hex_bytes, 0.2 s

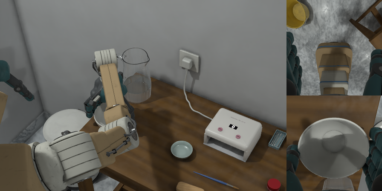R -170 1319 1252, 0 100 -1, -84 1 54, 145, tips 0 -88 181, 43 82 184, 14 82 184, -14 82 184, -43 82 184. L -545 1160 1180, 0 100 -1, 98 0 22, 156, tips 0 97 180, 43 -93 183, 14 -93 183, -14 -93 183, -43 -93 183. Camera 1388, -3 70 71, 100 4 0

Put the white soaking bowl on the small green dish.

8057C97AC8008008002C0800800800800800800800800800800800800800800800800801800800800800000800800800800800800800800800800800800800800800
